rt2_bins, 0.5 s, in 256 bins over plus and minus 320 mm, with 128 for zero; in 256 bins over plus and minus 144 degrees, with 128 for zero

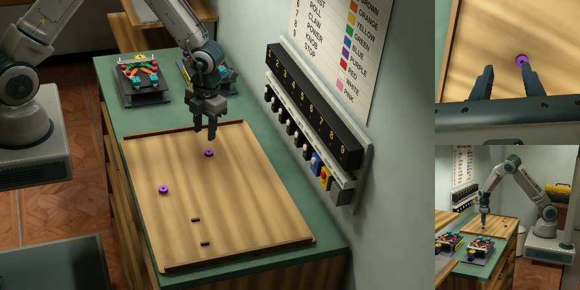R 523 -97 70, 0 0 -100, 48 -88 -1, 40. Base. Camera 127 -1375 1038, 26 76 -60, 95 -30 3

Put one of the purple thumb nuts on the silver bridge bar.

0 129 120 119 128 128 129 162 128 128 128
